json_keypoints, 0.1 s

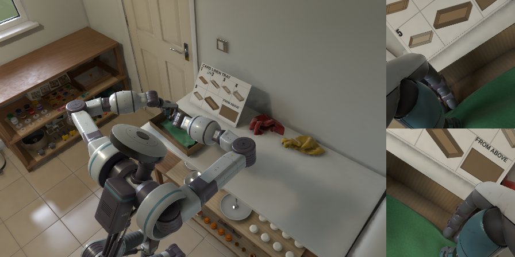R 675 226 834, 0 0 -100, 100 -5 0, 16, tips 22 38 153, 30 74 155, 6 75 154. L 689 463 834, 0 0 -100, -100 4 0, 16, tips 22 -39 153, 30 -75 155, 6 -76 155. Base. Camera -260 -816 2293, 47 53 -71, 71 -70 -6
{"right": {"points": [674.7, 225.8, 953.6, 657.4, 226.8, 833.5, 693.1, 225.1, 833.6], "thumb": [21.6, 38.5, 152.9], "index": [29.7, 74.1, 154.7], "middle": [5.5, 75.2, 154.4]}, "left": {"points": [688.8, 463.0, 953.9, 671.0, 463.3, 833.9, 706.7, 461.8, 833.9], "thumb": [21.7, -39.3, 153.0], "index": [30.1, -75.1, 154.6], "middle": [5.5, -75.7, 154.6]}, "base": [0.0, 0.0, 0.000]}

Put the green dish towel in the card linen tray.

{"right": {"points": [672.9, 226.5, 952.9, 658.8, 227.3, 832.9, 687.7, 225.9, 833.0], "thumb": [21.6, 41.4, 152.9], "index": [29.7, 68.6, 154.7], "middle": [5.5, 70.2, 154.4]}, "left": {"points": [686.6, 463.4, 953.7, 672.2, 463.6, 833.7, 700.8, 462.3, 833.7], "thumb": [21.7, -42.8, 153.1], "index": [30.1, -70.1, 154.7], "middle": [5.5, -70.8, 154.6]}}
